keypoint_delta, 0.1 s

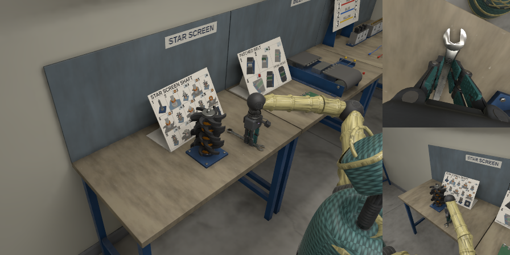R 308 1041 1291, 0 100 0, -69 0 -72, 22. Base. Camera 1062, 0 60 80, 100 0 0

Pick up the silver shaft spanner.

R499479501485499484515499515 B500500500
